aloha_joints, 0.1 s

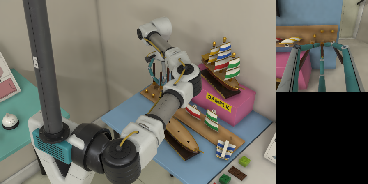R joints 100 6 -95 65 96 -88 14, 706 40 70, 0 0 -100, 72 70 0, 18, tips 0 -15 200, 13 7 200, -14 8 200. Torso joints 281. Base. Camera -501 -653 1230, 62 43 -66, 53 -84 -4
[1.742, 0.106, -1.662, 1.137, 1.672, -1.528, 0.253, 0.10, 0.000, -0.015, 0.200, 0.013, 0.007, 0.200, -0.014, 0.008, 0.200, 0.281, 0.000, 0.000, 0.000]

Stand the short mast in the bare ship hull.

[1.742, 0.106, -1.662, 1.136, 1.672, -1.529, 0.252, 0.04, 0.000, -0.010, 0.200, 0.009, 0.005, 0.200, -0.009, 0.005, 0.200, 0.281, 0.000, 0.000, 0.000]
